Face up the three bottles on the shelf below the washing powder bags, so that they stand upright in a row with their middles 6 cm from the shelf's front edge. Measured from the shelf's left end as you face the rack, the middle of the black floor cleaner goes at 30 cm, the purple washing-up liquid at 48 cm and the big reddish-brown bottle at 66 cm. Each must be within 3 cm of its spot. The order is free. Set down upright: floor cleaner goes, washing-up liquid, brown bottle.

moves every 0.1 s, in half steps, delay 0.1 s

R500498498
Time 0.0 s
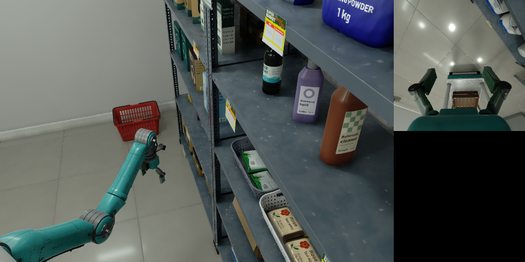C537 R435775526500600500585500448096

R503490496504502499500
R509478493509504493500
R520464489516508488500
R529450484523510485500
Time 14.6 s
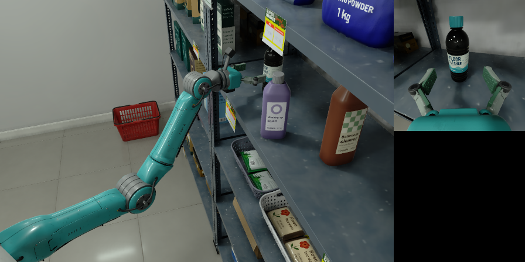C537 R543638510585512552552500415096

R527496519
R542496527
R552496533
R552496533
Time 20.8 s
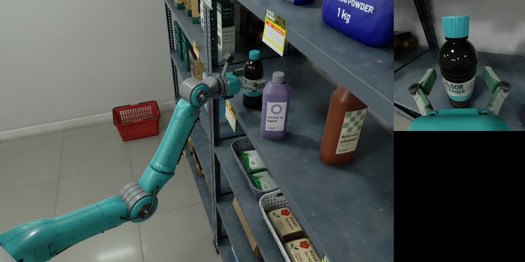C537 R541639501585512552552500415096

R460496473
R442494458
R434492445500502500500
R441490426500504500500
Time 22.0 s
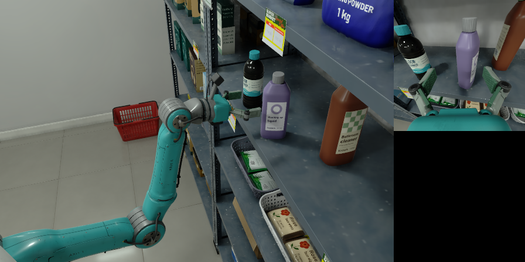C537 R532634453591514538538500408096

R529488397500514502500
R530488398497512504500
R538486403497512504500
R554486415500512502500
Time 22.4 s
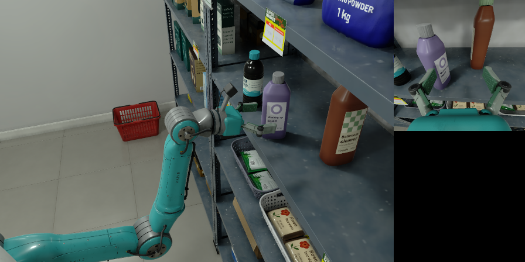C537 R540631430594517529530500404096

R569486434500510500500
R583492463500506500500
R585494489500504500500
R568496505
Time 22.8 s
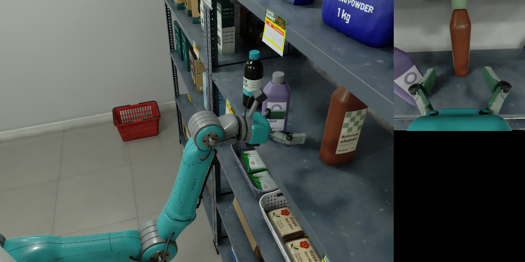C537 R557630419596518524524500403096

R545496509
R521498505
hold
hold
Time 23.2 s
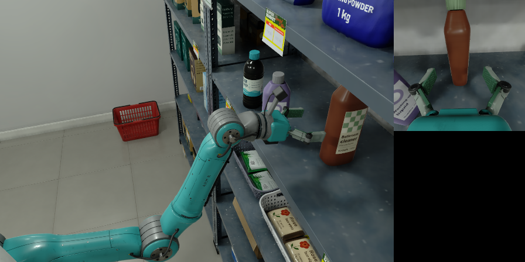C537 R566630420596518523523500403096

hold
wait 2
R496496501
R495496503
hold
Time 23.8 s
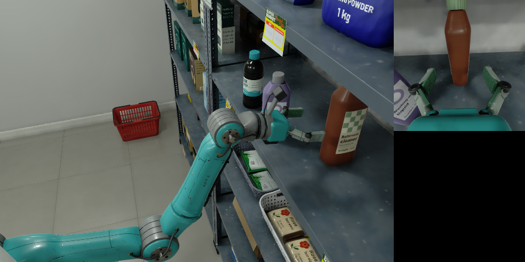C537 R566630421596517523523500403096

hold
hold
R512496502
R529496507
R547496510
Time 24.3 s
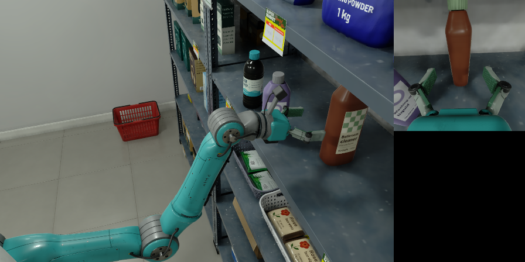C537 R567630421596517523523500403096

R557496511
R557496511
R551496510
R545496509
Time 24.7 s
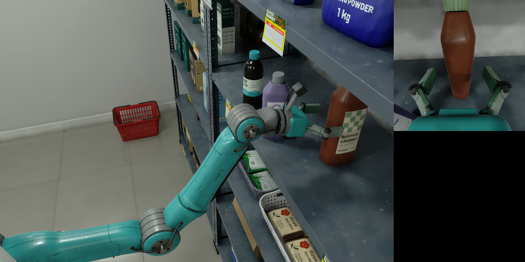C537 R579630424596518523523500403096

R541494509
R535494508
R527494506
R512496504
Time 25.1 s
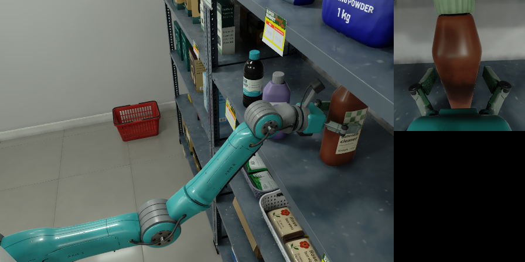C537 R589629426596518523523500403096

R500496502
hold
hold
hold
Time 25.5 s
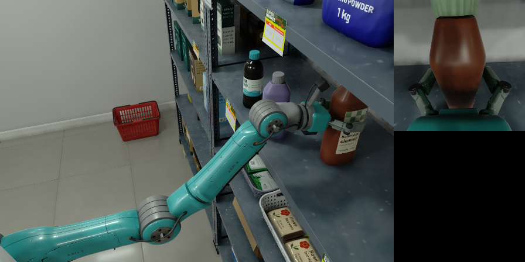C537 R592629427596517523523500403096

hold
R496496497
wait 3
R496496497500500500460
R496496497500500500460
R496496499500500500460
hold
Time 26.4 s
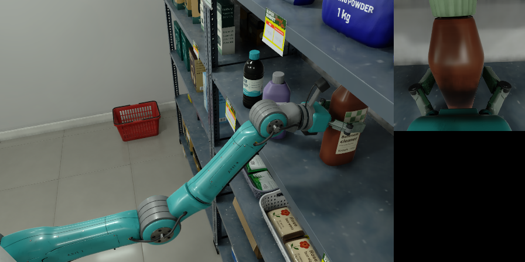C537 R592629426596518523523500403096

R496496499500500500460
R496496497500500500460
R496496497500500500490
R498496498500500500490
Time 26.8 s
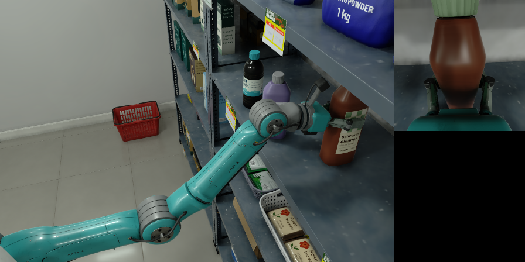C537 R592629427596518523523500403064

R496496497500500500490
hold
hold
hold
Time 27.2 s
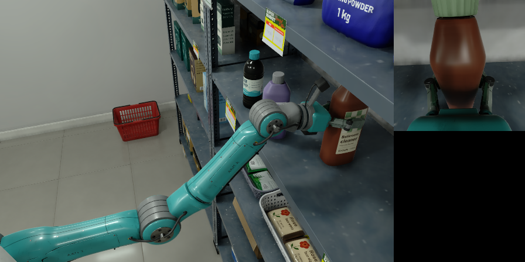C537 R592629427596518523523500403064

hold
hold
hold
R494482497
R489470494
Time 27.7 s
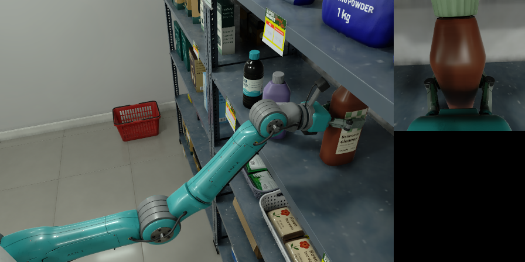C537 R592629427596518523523500403064

R464462482
R438466472
R426478466
R423484463
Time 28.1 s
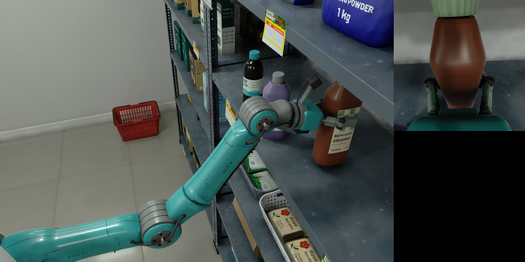C537 R583625422596519523523500403064

R423490463
R426490468
R441488476
R460488484
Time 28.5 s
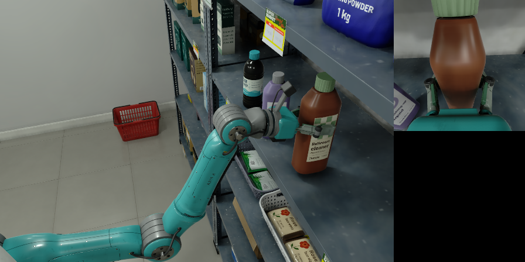C537 R567624415596518523523500403064

R479490491
R490490496
hold
hold
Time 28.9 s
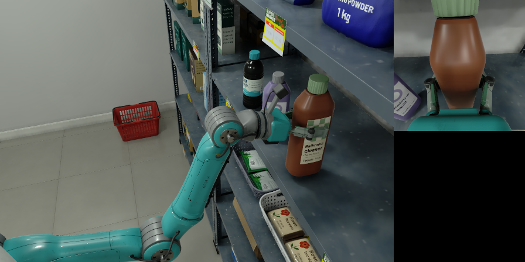C537 R564624413596518523523500403064

hold
hold
R496504501
R495516503
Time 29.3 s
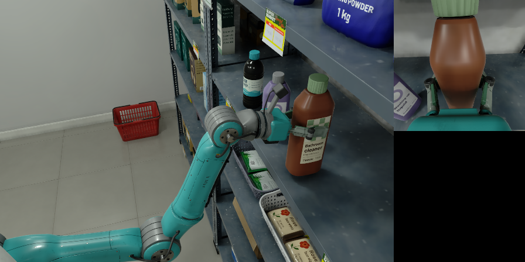C537 R564624413596518523523500403064

R495518503
R496510501
R496508501
R496504501
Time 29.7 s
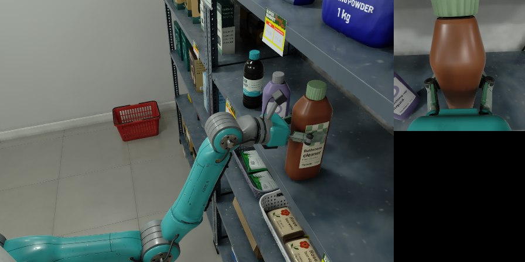C537 R564629414596518523523500403064

hold
R496500499
hold
hold
